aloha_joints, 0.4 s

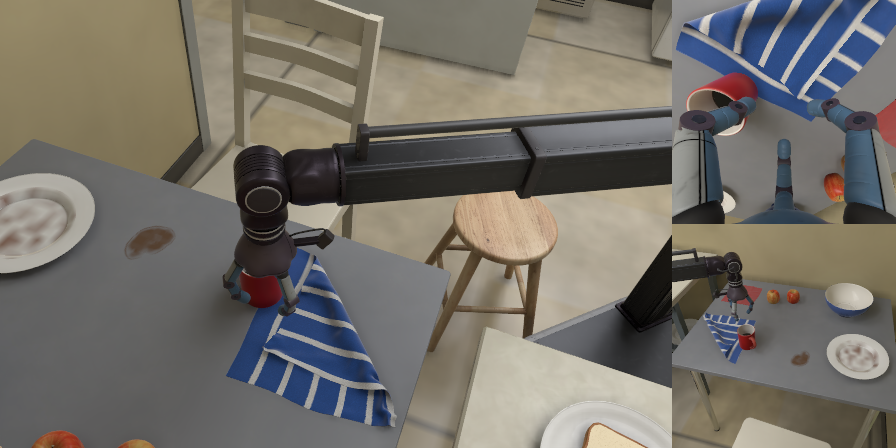R joints 14 234 234 0 -90 -62, 928 -225 126, 0 0 -100, 68 74 0, 63, tips 0 -44 147, 33 19 147, -32 19 147. Torso joints 622. Camera 1090 312 897, -31 -60 -73, -91 41 5
[0.250, 0.234, 0.234, -0.002, -1.574, -1.078, 0.45, 0.000, -0.044, 0.147, 0.033, 0.019, 0.147, -0.032, 0.019, 0.147, 0.622]

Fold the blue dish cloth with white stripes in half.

[0.219, 0.233, 0.233, -0.003, -1.574, -1.210, 0.26, 0.000, -0.025, 0.147, 0.023, 0.013, 0.147, -0.022, 0.013, 0.147, 0.622]
